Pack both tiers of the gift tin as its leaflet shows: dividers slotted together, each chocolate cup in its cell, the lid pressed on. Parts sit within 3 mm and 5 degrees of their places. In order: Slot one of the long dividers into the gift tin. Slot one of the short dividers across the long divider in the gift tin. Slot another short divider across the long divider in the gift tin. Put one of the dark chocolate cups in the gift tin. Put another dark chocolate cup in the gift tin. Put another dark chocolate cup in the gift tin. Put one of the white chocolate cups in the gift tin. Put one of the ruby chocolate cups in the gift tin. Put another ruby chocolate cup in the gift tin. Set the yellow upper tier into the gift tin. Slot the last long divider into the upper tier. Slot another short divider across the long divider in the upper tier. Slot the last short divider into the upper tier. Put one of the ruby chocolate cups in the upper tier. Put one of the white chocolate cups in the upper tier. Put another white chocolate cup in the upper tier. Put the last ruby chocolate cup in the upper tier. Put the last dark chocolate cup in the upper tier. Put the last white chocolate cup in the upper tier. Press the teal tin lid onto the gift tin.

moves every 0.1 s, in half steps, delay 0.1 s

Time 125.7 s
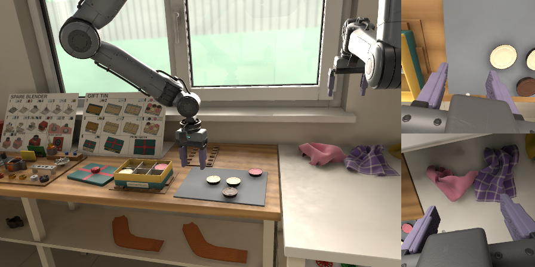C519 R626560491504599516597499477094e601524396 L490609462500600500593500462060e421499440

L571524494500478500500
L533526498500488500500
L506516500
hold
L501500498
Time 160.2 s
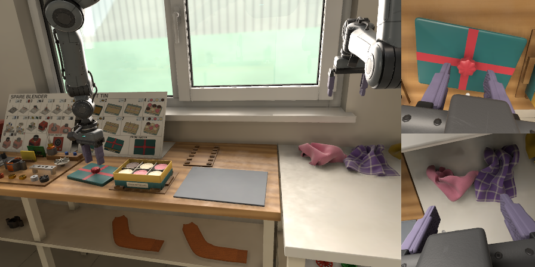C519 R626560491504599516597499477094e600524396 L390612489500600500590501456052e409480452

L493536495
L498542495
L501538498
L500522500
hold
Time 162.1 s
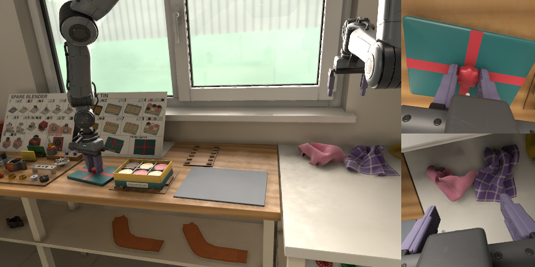C519 R626560491504599516597499477094e600524396 L390621488500600500590501457033e415490455

L506430496498494499500
L517404494498492499500
L539398488496492499500e448374507
L569412482497490497500
L599448477497490497500
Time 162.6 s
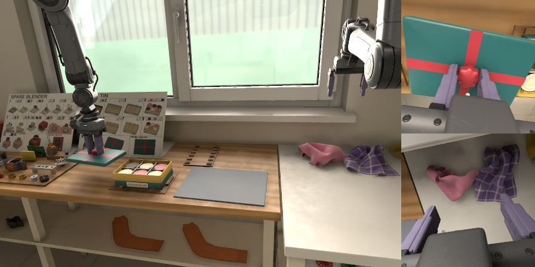C519 R625560491504599516597500478094e600524396 L394602487499600499592500462033e403467452

L618482474495490496500
L624496470495490496500
L620500468496490499500
L610514466496490499500
L598528470496492499500
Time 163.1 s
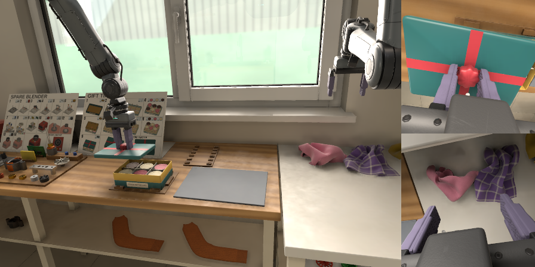C519 R626560491504599516597499477094e601524396 L428595478501600495596497472033e401460454

L566534481498494499500
L531534493500496500500
L507520498
L502506501
hold
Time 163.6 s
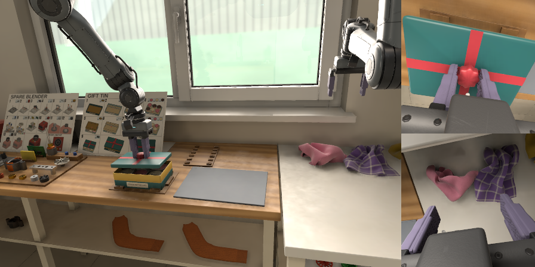C519 R626560491504599516597499477094e601524396 L440603475502600494597497476033e405474446

hold
L499506491
L500512483
L504514484
L506512491
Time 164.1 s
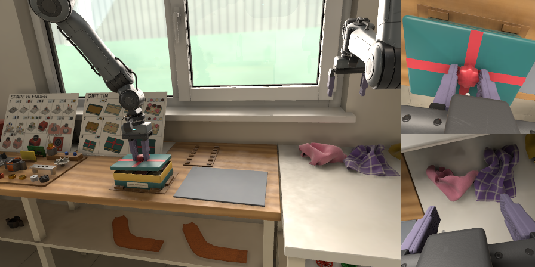C519 R626560491504599516597499477094e601524396 L440605472502600494597497476033e405475445

L506506496
L505502493
L502502494504500501500
L501506496507500503500
L501508496507500503500
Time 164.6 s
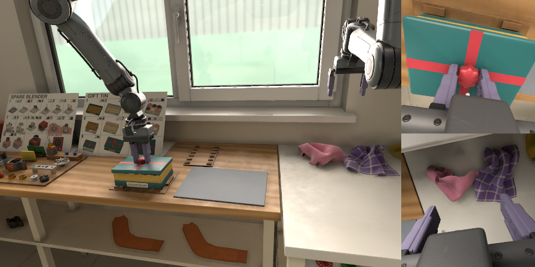C519 R626560491504599516597499477094e601524396 L441606471501600496597498476033e406476444

L499508497507500503500
L498506499
L500506500
hold
hold
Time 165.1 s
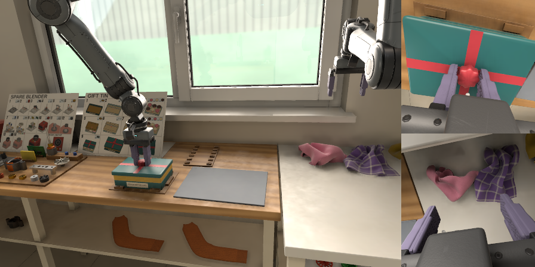C519 R626560491504599516597499477094e601524396 L441608471499600500597501476033e406477442

L500500500
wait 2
L498506499
L498512499
L498514499
L497516497
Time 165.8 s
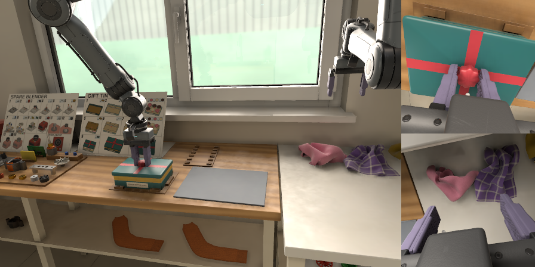C519 R626560491504599516597499477094e601524396 L441609471499600500597501476033e407478441

L497516497
L497514497
L496504499
L496496499
L496494499
hold
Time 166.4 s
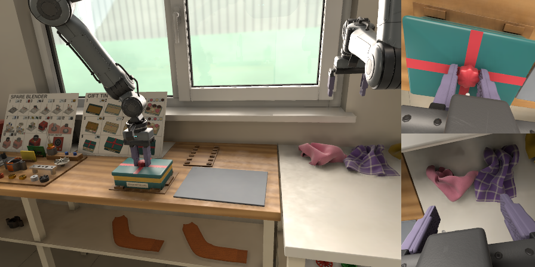C519 R626560491504599516597499477094e601524396 L441609471499600500597501476033e406477442

hold
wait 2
L501500498
L501502498500500500520
L501502498
hold
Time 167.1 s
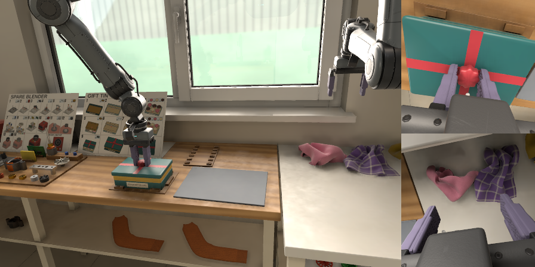C519 R626560491504599516597499477094e601524396 L441609471500600500597501476033e406477441

hold
hold
hold
L501498503
L502480501
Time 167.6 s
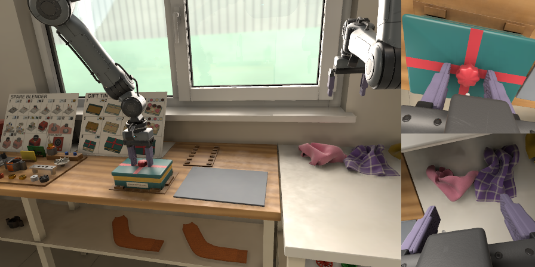C519 R626560491504599516597499477094e601524396 L441609470500600500597501476053e406477441

L499456497
L492426477
L488410459
L490426455
L494454465
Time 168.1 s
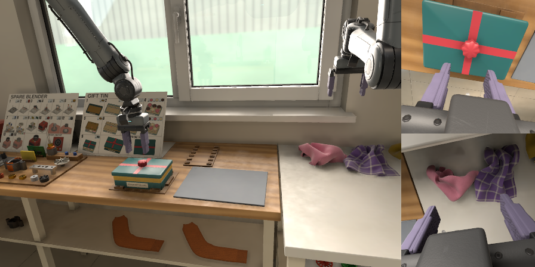C519 R626560491504599516597500477094e600524396 L439592465499600500597501476053e401460449

L497478480
hold
L501500498
hold
hold
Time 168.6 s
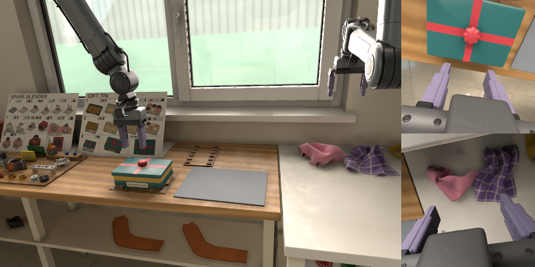C519 R626560491504599516597499477094e601524396 L439588461500600500597501476053e400451458

hold
hold
hold
hold
hold
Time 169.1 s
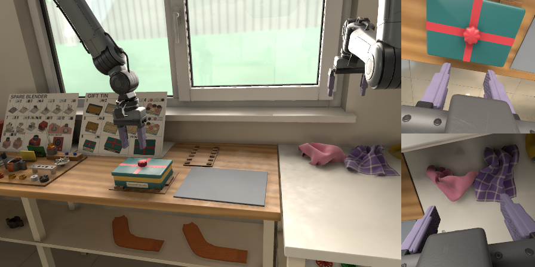C519 R626560491504599516597499477094e601524396 L439588461500600500597501476053e400451457

hold
hold
